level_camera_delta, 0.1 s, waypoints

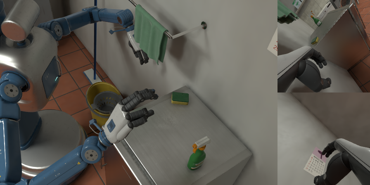R 82 870 708, 90 -3 43, -1 -100 -5, 92, tips 22 10 177, 33 123 178, 9 123 178, -14 57 94, -31 55 85. L 66 1302 1437, 22 97 6, -52 7 85, 52, tips 22 -30 176, 33 -103 178, 9 -103 178, -14 -57 94, -30 -56 84. Camera 2176, 3 75 66, 100 -4 0

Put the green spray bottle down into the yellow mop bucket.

R503571450520504529499t500500500i500500500m500500500r500500500l500500500 L500500501500500500499t500499500m500500500r500500500l500500500
